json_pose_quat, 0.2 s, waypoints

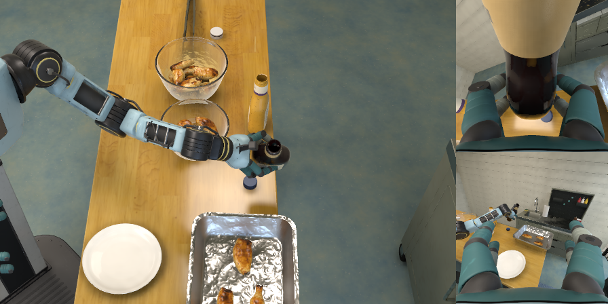R 418 -80 405, 44 90 -7, 90 -43 13, 112, tips 19 -66 131, 19 66 131, -19 66 131, -19 -66 131. L 536 565 168, 41 75 -52, 62 -65 -45, 44, tips 19 30 130, 19 -30 131, -19 -30 131, -19 29 131. Camera 1116 -213 1438, -41 45 -79, 71 70 3
{"right": {"position": [0.418, -0.080, 0.405], "rotation": [0.321, -0.594, -0.429, -0.600], "gripper": 0.112, "thumb": [0.019, -0.066, 0.131], "index": [0.019, 0.066, 0.131], "middle": [-0.019, 0.066, 0.131], "ring": [-0.019, -0.066, 0.131]}, "left": {"position": [0.536, 0.565, 0.168], "rotation": [0.356, -0.841, -0.223, -0.340], "gripper": 0.044, "thumb": [0.019, 0.030, 0.130], "index": [0.019, -0.030, 0.131], "middle": [-0.019, -0.030, 0.131], "ring": [-0.019, 0.029, 0.131]}}

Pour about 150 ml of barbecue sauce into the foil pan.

{"right": {"position": [0.418, -0.081, 0.405], "rotation": [0.321, -0.593, -0.429, -0.601]}, "left": {"position": [0.565, 0.543, 0.170], "rotation": [0.375, -0.851, -0.122, -0.346], "gripper": 0.029, "thumb": [0.019, 0.002, 0.120], "index": [0.019, 0.011, 0.112], "middle": [-0.019, 0.011, 0.112], "ring": [-0.019, -0.011, 0.113]}}
